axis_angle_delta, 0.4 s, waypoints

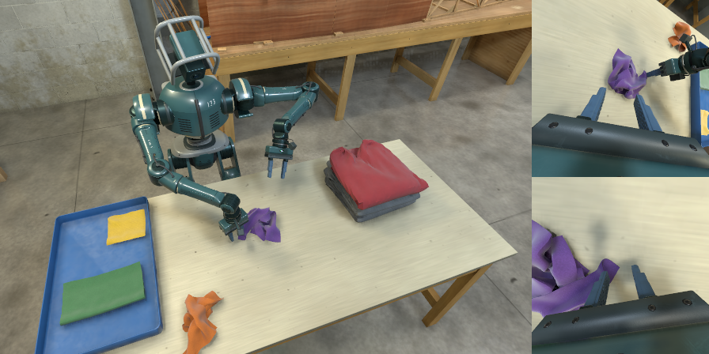R 544 31 830, -2 6 -100, 32 -95 -6, 40. L 413 252 988, 53 -31 -79, -9 -95 31, 50. Base. Camera 1324 -112 1938, -67 23 -70, 33 94 0

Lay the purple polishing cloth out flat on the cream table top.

right position: -0.5 1.1 -0.9
left position: 0.0 0.0 0.0
base: 0.0 0.0 0.0
